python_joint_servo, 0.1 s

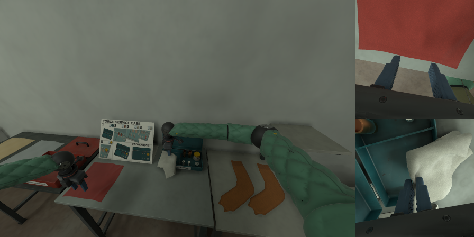R joints 78 24 -93 95 -103 83 -8, 768 30 90, 1 0 -100, -98 18 -1, 7. L joints 88 84 -111 121 77 -70 30, 551 509 74, 0 0 -100, -17 -98 0, 50. Torso joints 753. Camera 154 1 718, 87 -4 -49, -5 -100 0
right.servo_j([1.359, 0.425, -1.625, 1.656, -1.789, 1.441, -0.139])
right.gripper.move(0.007)
left.servo_j([1.529, 1.465, -1.939, 2.120, 1.340, -1.223, 0.521])
left.gripper.move(0.050)
torso.move(0.753)

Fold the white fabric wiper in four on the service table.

right.servo_j([1.367, 0.430, -1.620, 1.674, -1.783, 1.451, -0.127])
right.gripper.move(0.006)
